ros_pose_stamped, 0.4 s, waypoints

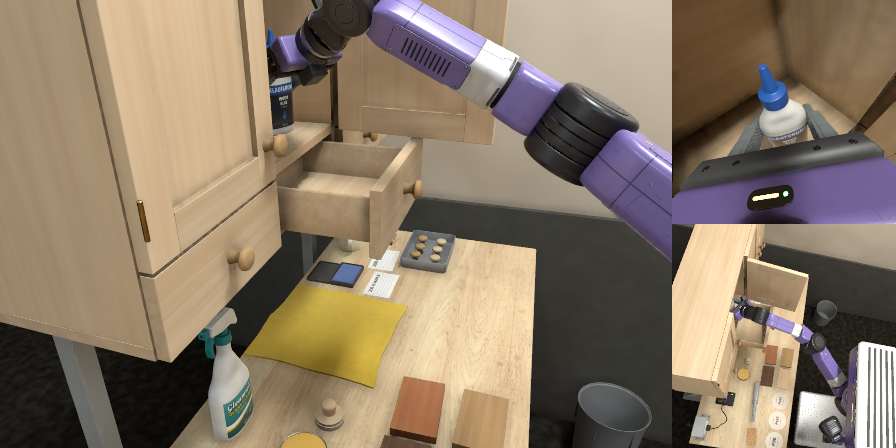R 1062 -382 1538, 73 -38 -56, -46 -89 0, 64. Camera 634 451 1722, 32 -84 -44, -94 -34 -2
pose: {position: {x: 1.0624, y: -0.3821, z: 1.5381}, orientation: {x: 0.859, y: -0.211, z: 0.454, w: 0.111}}
gripper: {position: 0.0643}

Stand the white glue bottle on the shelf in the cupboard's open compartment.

pose: {position: {x: 1.0803, y: -0.3763, z: 1.5314}, orientation: {x: 0.858, y: -0.210, z: 0.456, w: 0.111}}
gripper: {position: 0.0543}
